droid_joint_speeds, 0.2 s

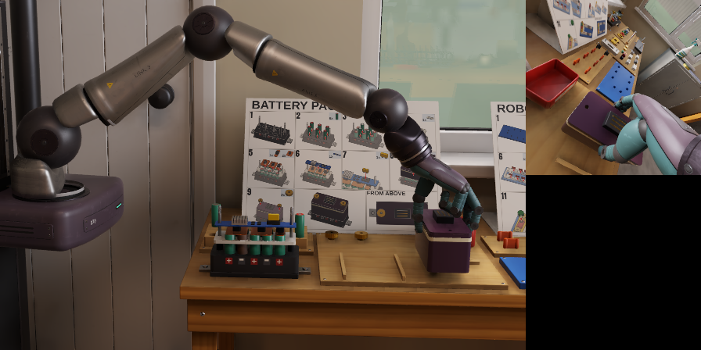R joints -18 57 -29 59 45 36 -31, 775 74 79, -1 0 -100, 98 17 -1, 66, tips 16 8 124, 23 89 126, 6 89 125, -10 43 56, -22 42 51. Torso joints 573. Base. Camera 734 -1326 475, -20 96 -22, 98 20 1

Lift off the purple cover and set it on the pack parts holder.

[0.02, 0.06, 0.06, 0.02, 0.02, -0.09, -0.04, 0.46, 0.000, 0.000, 0.000, 0.000, 0.000, 0.000, 0.000, 0.000, 0.000, 0.000, 0.000, 0.000, 0.000, 0.000, 0.000, 0.000, 0.000, 0.000, 0.00]
